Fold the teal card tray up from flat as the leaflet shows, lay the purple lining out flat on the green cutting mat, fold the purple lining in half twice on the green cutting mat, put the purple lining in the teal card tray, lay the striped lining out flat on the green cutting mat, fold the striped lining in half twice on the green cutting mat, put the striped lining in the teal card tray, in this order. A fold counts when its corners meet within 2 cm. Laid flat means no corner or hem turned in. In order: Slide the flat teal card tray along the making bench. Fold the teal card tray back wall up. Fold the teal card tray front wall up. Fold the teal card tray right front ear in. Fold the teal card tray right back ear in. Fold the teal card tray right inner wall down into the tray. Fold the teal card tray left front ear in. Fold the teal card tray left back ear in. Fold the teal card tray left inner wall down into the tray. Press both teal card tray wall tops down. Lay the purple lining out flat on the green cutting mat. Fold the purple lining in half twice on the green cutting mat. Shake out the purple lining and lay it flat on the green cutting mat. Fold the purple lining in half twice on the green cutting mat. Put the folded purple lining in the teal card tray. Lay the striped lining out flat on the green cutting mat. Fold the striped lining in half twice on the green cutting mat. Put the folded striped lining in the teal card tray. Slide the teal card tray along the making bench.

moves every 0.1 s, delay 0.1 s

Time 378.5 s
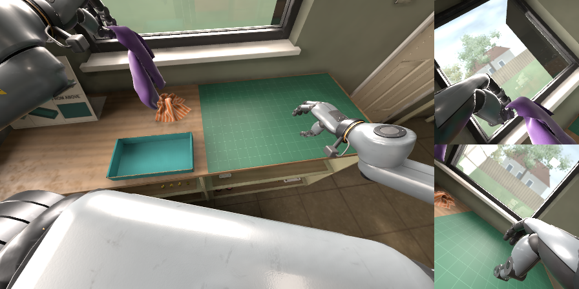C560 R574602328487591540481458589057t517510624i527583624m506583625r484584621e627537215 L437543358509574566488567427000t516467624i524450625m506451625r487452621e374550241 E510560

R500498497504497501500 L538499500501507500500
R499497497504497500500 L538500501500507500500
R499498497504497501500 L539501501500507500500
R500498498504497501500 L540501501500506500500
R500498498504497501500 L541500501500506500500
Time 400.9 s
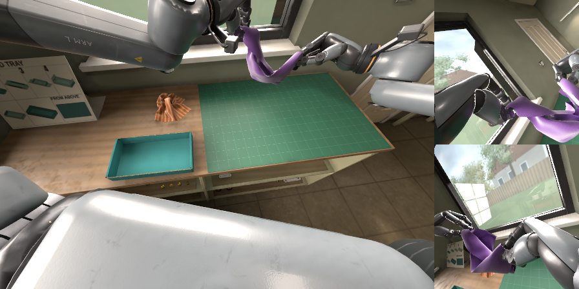C560 R558560352409541497490484598000t513543623i524548624m506546624r487548621e624524247 L517544360537573557458568440000t516467624i524451625m506451625r487452621e406507286 E510560

R504488502
R503491502
R503493502501501500500
R501496502e498495500
R500498501500500500500
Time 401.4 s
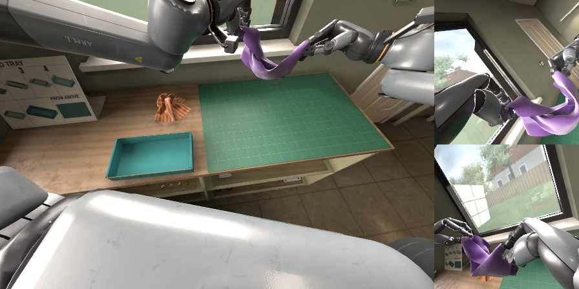C560 R561555353409542499492483598000t513543623i524548624m506546624r487548621e624523246 L517544360537574557458568440000t516467624i524451625m506451625r487452621e407507286 E510560

hold
hold
hold
hold
hold
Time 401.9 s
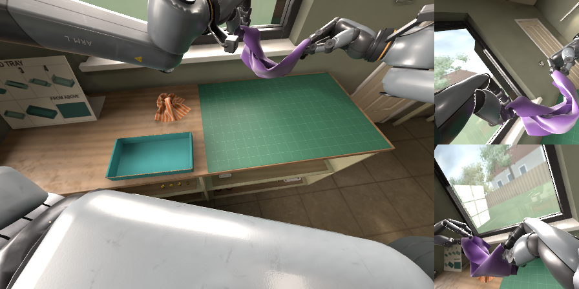C560 R561554353409542499492483598000t513543623i524548624m506546624r487548621e623522246 L517544360537574557458568440000t516467624i524451625m506451625r487452621e406507286 E510560

hold
hold
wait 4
Lm500510495
Lt503478492i500506498m500501498r499493501
Lt501500498i501486502m500487500r498480502
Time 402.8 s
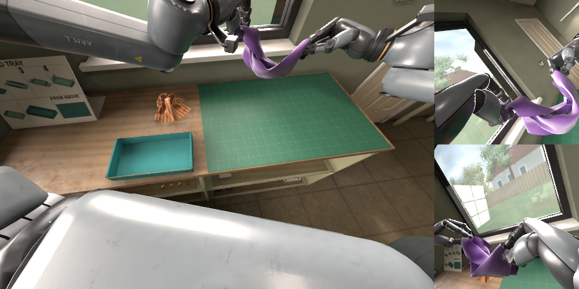C560 R561554353409542499492483598000t513543623i524548624m506546624r487548621e623522246 L517544360537574557458568440000t516467624i524451625m506451625r487452621e407507286 E510560

Lt501516499i502474500m500473499r497470501
Lt501521500i502474500m500475500r498481499
Lm500484499
Lt500508500i501491498m500493499r500496498
Lm500498500
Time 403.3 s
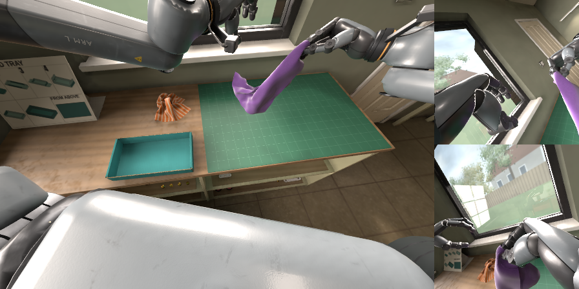C560 R561554353409542499492483598000t513543623i524548624m506546624r487548621e623522246 L517544360537574557458568440046t517485624i526423625m506423624r485425621e406507286 E510560

hold
hold
hold
hold
L499500500
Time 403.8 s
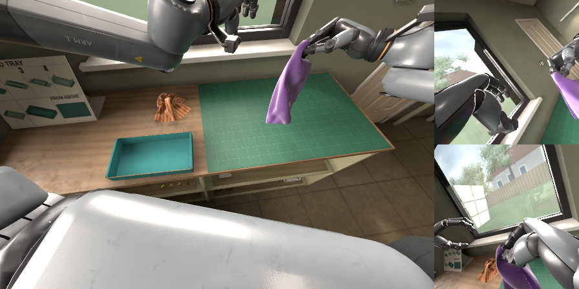C560 R561554353409542499492483598000t513543623i524548624m506546624r487548621e623522246 L517544360537574557458568440048t517485623i526421624m506422625r485422621e406507286 E510560

L496500500
L493499499500499500500
L488498499
L483498499499498500500
L479497498
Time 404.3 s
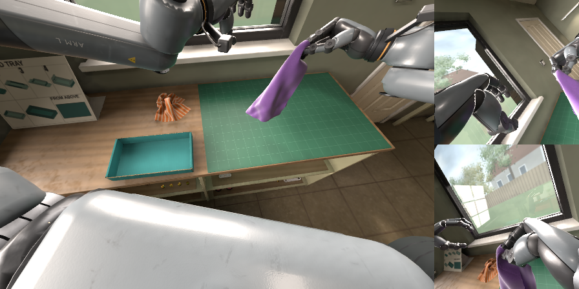C560 R561554353409541499492483598000t513543623i524548624m506546624r487548621e623522246 L513544360537574557459568439047t517485623i526421624m506422625r485422621e404508284 E510560

L476497498499498501500
L475497498499498501500
L476497498499498501500
L476498498499497501500
L476498498
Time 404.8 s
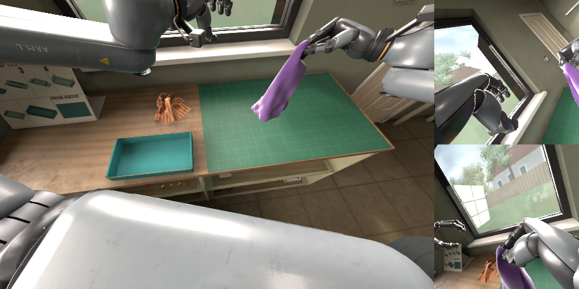C560 R561554353409541499492483598000t513543623i524548624m506546624r487548621e623522246 L500542359534575557461566436047t517485623i526421624m506422625r485422621e395512277 E510560

L478498499499498500500
L481498499499498501500
L486499499
L491499499500499500500
L495499500
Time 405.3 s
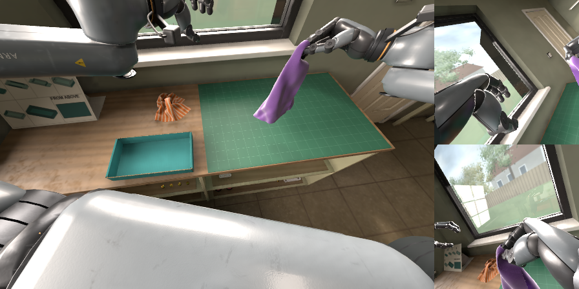C560 R561554353409542499492483598000t513543623i524548624m506546624r487548621e623522246 L489541358531576557462565434047t517485623i526421624m506422625r485422621e387519270 E510560

hold
L500500500
hold
hold
hold
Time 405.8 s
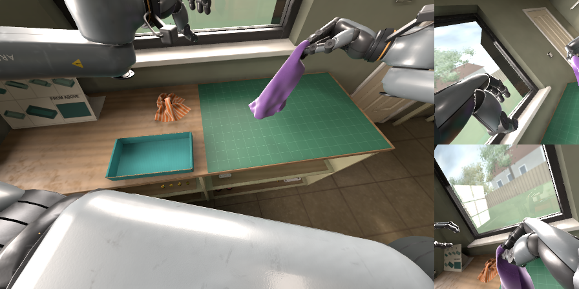C560 R561554353409542499492483598000t513543623i524548624m506546624r487548621e623522246 L489541358531576557463565434047t517485623i526421624m506422625r485422621e386519269 E510560

hold
hold
hold
hold
hold
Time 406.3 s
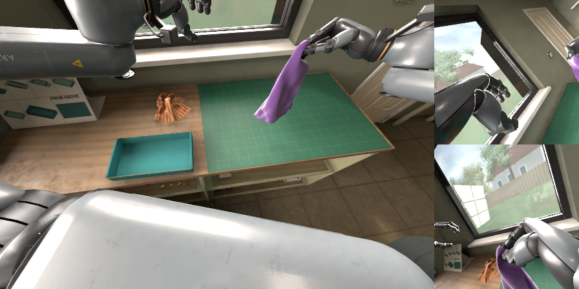C560 R561554353409542499492483598000t513543623i524548624m506546624r487548621e623522246 L489541358531576557463565434047t517485623i526421624m506422625r485422621e387519269 E510560

hold
hold
hold
hold
hold
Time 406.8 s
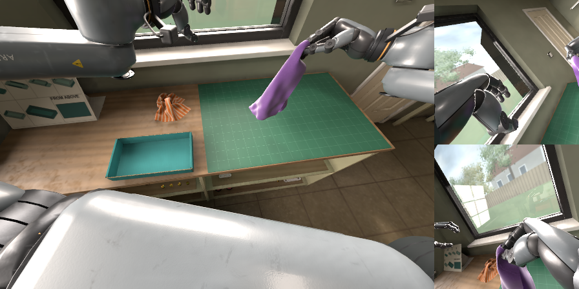C560 R561554353409542499492483598000t513543623i524548624m506546624r487548621e623522246 L489541358531576557463565434047t517485623i526421624m506422625r485422621e387519269 E510560

hold
hold
hold
hold
hold
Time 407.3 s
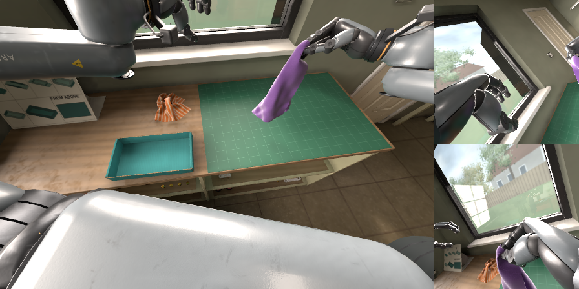C560 R561554353409542499492483598000t513543623i524548624m506546624r487548621e623522246 L489541358531576557463565434047t517485623i526421624m506422625r485422621e387519269 E510560

hold
hold
hold
hold
hold
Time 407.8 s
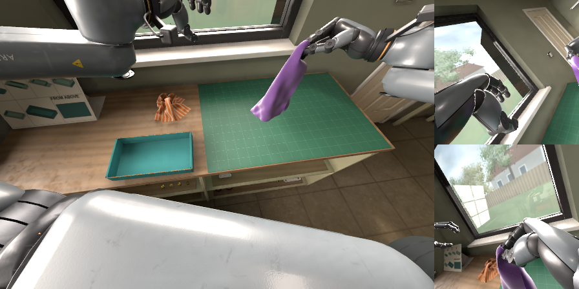C560 R561554353409542499492483598000t513543623i524548624m506546624r487548621e623522246 L489541358531576557463565434047t517485623i526421624m506422625r485422621e387519269 E510560

hold
hold
hold
hold
hold
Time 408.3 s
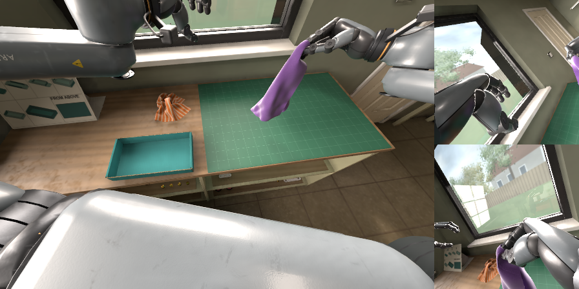C560 R561554353409542499492483598000t513543623i524548624m506546624r487548621e623522246 L489541358531576557463565434047t517485623i526421624m506422625r485422621e387519269 E510560

hold
hold
hold
hold
hold
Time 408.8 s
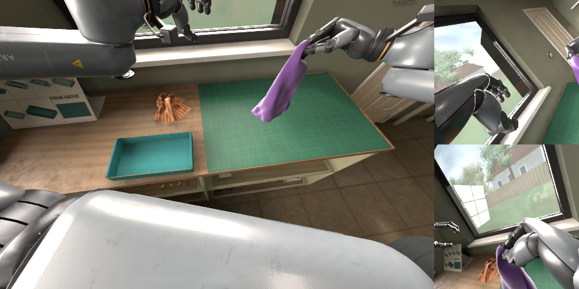C560 R561554353409542499492483598000t513543623i524548624m506546624r487548621e623522246 L489541358531576557463565434047t517485623i526421624m506422625r485422621e387519269 E510560

hold
hold
hold
hold
hold
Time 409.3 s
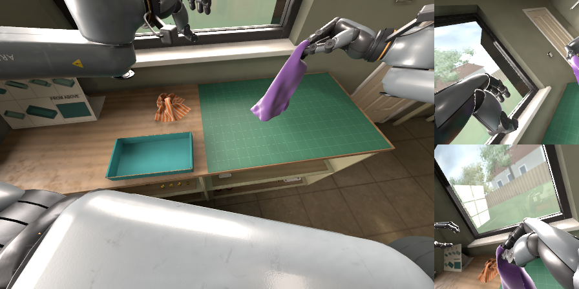C560 R561554353409542499492483598000t513543623i524548624m506546624r487548621e623522246 L489541358531576557463565434047t517485623i526421624m506422625r485422621e387519269 E510560

hold
hold
hold
hold
hold
hold
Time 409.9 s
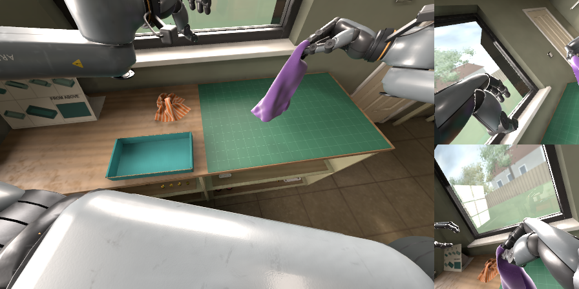C560 R561554353409542499492483598000t513543623i524548624m506546624r487548621e623522246 L489541358531576557463565434047t517485623i526421624m506422625r485422621e387519269 E510560

L499499500
L496498502500499499500
L492497506499499498500
L486496510499498496500
L480495513500497494500
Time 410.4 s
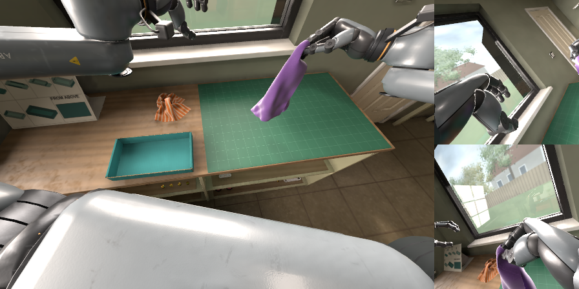C560 R561554353409541499492483598000t513543623i524548624m506546624r487548621e623522246 L487540359532576557465565433047t517485623i526421624m506422625r485422621e386520269 E510560

L475494516500497492500
L471494517499497491500
L467495519498497489500
L465498520498498488500e489521492
L465501520498498487500
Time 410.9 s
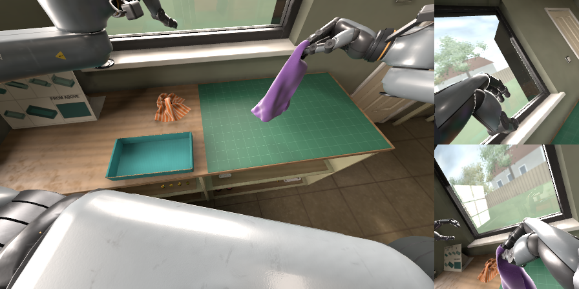C560 R561554353409542499492483598000t513543623i524548624m506546624r487548621e623522246 L472538369541571557480569430047t517485623i526421624m506422625r485422621e381526264 E510560

L466505520497499484500e490532497
L468513519495501483500
L475518517495503483500
L483525516494505483500
L495530514493507483500
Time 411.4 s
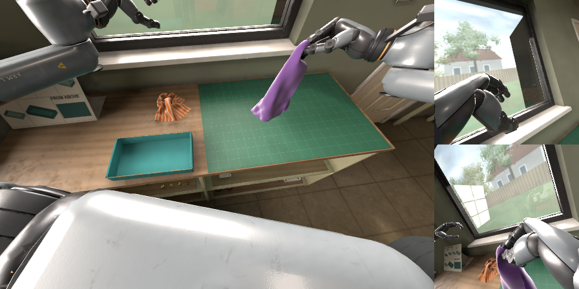C560 R561554353409542500492483598000t513543623i524548624m506546624r487548621e624522246 L457543378562559551499566425047t517485623i526421624m506422625r485422621e377542263 E510560

L506534512492509484500
L517539510491511484500
L527541509490513485500e512536525
L534543507489514487500
L539544505487515489500e518525529
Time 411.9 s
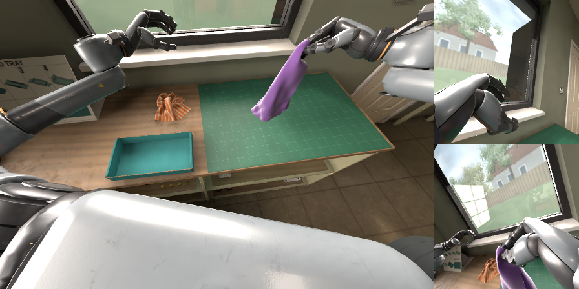C560 R561554353409542500492483598000t513543623i524548624m506546624r487548621e623522246 L468565384587543524499550414047t517485623i526421624m506422625r485422621e382565276 E510560

L543542502487515491500
L547541497487516493500
L549538492487516496500e523512529
L548536488488516499500
R500500499 L546534485489516500500
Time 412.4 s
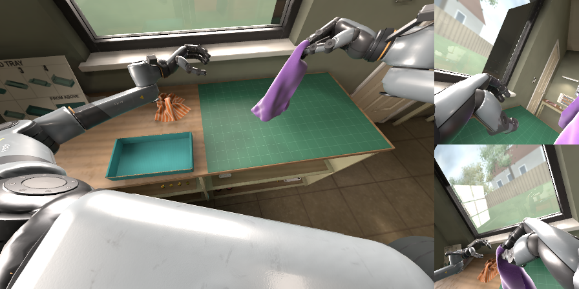C560 R561554353409542500492483598000t513543623i524548624m506546624r487548621e623522246 L494587380593534486475530408047t517485623i526421624m506422625r485422621e394574293 E510560

L542530484490515501500
L537526483492514503500
L531523483493512504500
L525519484494511505500
L520515487496509504500
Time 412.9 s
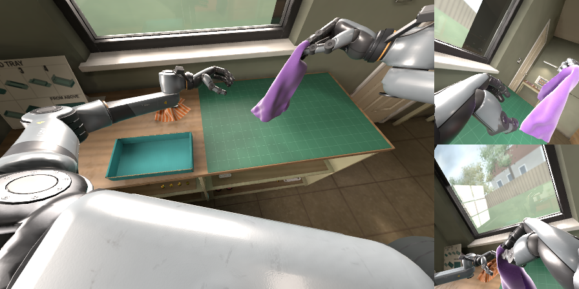C560 R561554353409542500492483598000t513543623i524548624m506546624r487548621e623522246 L512600371586533460453515413047t517485623i526421624m506422625r485422621e404574302 E510560

L515512490497507504500
L510509493497505503500
L505505495
L502502498500501501500
hold
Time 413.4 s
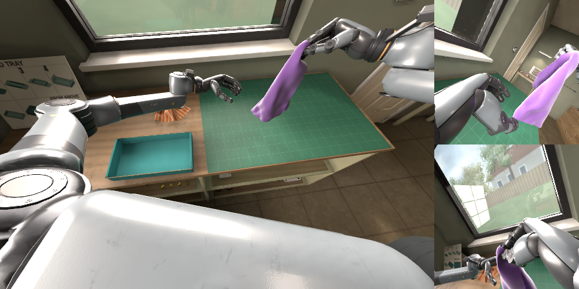C560 R561554353409542499492483598000t513543623i524548624m506546624r487548621e623522246 L518605366579535450444509417047t517485623i526421624m506422625r485422621e409573307 E510560

hold
hold
L502498501t500497500i500502500m500503500r500502500
L505496502499500499500t500494500i499507500m500505500r501508500
L509494503i499510500m500505500r501507500
L512492504499501499500t500495500i500504500m500505500
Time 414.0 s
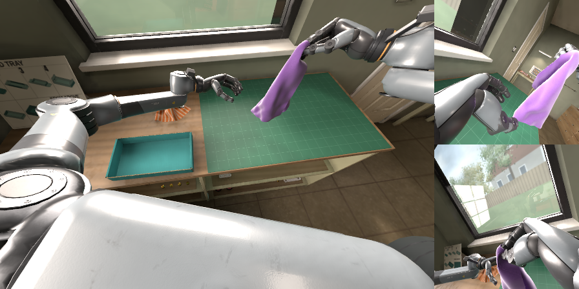C560 R561554353409542499492483598000t513543623i524548624m506546624r487548621e624522246 L519604367579534449444508418040t517482623i526426624m506425625r485426621e411573308 E510560

L514491505498501499500t500496500i500504500m500505500r500504500
L515491506498501498500m500505500
L516490506498501498500t500496500i500503500
L517489506498501498500t500498500i500501500m500501500
L516489507498501498500t500492498i500504499m500502499
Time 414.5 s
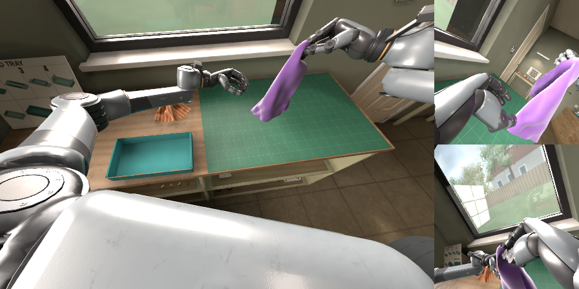C560 R561554353409542499492483598000t513543623i524548624m506546624r487548621e623522246 L526599370579531447442507419029t517477624i526431624m506431625r485432621e417572312 E510560

L516490506498501499500t500499500i500499500m500501500
L516490506498501499500t500495499i500502500m500502499
L516490506498501498500t500502501i500499501m500499500
L515491506498500498500
L516490506498500498500
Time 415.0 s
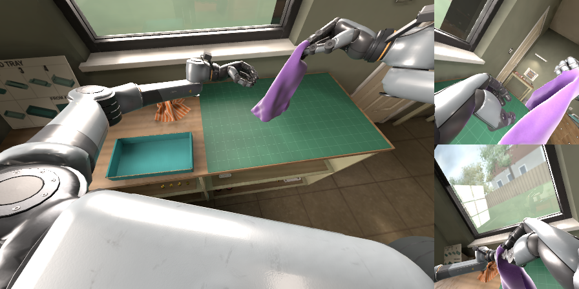C560 R561554353409542500492483598000t513543623i524548624m506546624r487548621e623522246 L535594373579526444441506420022t517472623i525433624m506433624r486432621e425571316 E510560

L515491505
L513492505499501499500
L509494504499501499500
L507496502
L503497501
